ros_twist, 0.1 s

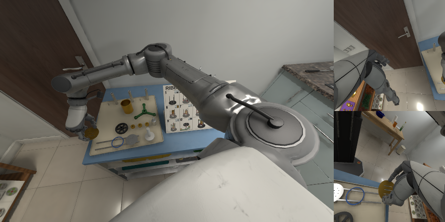R 538 106 164, 1 0 -100, -72 69 -1, 32, tips 13 17 134, 17 82 135, 7 49 68, -11 46 60. L 583 315 464, 0 0 -100, -100 0 0, 104, tips 9 10 133, 25 -112 135, 7 -113 135, -11 -113 131. Base. Head -35 50. Camera 119 -42 642, 52 -37 -77, -57 -82 0

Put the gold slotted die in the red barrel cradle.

right_twist: {linear: {x: -0.001, y: -0.112, z: 0.246}, angular: {x: -0.01, y: 0.03, z: -0.22}}
right_gripper: {position: 0.017}
right_thumb: {thumb_x: 0.000, thumb_y: 0.000, thumb_z: 0.000}
right_index: {index_x: 0.000, index_y: 0.000, index_z: 0.000}
right_middle: {middle_x: 0.000, middle_y: 0.000, middle_z: 0.000}
right_ring: {ring_x: 0.000, ring_y: 0.000, ring_z: 0.000}
left_twist: {linear: {x: 0.000, y: 0.004, z: -0.001}, angular: {x: 0.00, y: 0.00, z: 0.00}}
left_gripper: {position: 0.104}
left_thumb: {thumb_x: 0.000, thumb_y: 0.000, thumb_z: 0.000}
left_index: {index_x: 0.000, index_y: 0.000, index_z: 0.000}
left_middle: {middle_x: 0.000, middle_y: 0.000, middle_z: 0.000}
left_ring: {ring_x: 0.000, ring_y: 0.000, ring_z: 0.000}
cmd_vel: {linear: {x: 0.000, y: 0.000}, angular: {z: 0.00}}
head: {pan: 0.00, tilt: 0.00}
